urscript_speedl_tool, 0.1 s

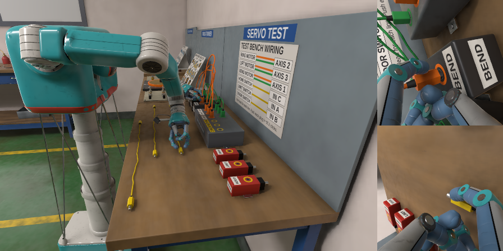R -29 394 741, 11 72 -69, 62 49 61, 0, tips 0 26 78, 25 0 124, 0 25 124, 16 0 92. L 60 353 1194, 77 52 -38, -64 61 -47, 0, tips 0 -26 79, 28 0 123, 0 -28 124, 15 0 92. Base. Camera 1256, 0 39 92, 100 0 0

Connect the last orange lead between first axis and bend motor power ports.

speedl(in_tool([0.000, 0.000, 0.000, 0.00, 0.00, 0.00]), a=5) # right
rq_move(255) # right
set_thumb([0.000, 0.000, 0.000]) # right
set_index([0.000, 0.000, 0.000]) # right
set_middle([0.000, 0.000, 0.000]) # right
set_ring([0.000, 0.000, 0.000]) # right
speedl(in_tool([0.012, -0.012, -0.012, 0.00, 0.00, 0.00]), a=5) # left
rq_move(255) # left
set_thumb([0.000, 0.000, 0.000]) # left
set_index([0.000, 0.000, 0.000]) # left
set_middle([0.000, 0.000, 0.000]) # left
set_ring([0.000, 0.000, 0.000]) # left
set_base([0.000, 0.000, 0.00])
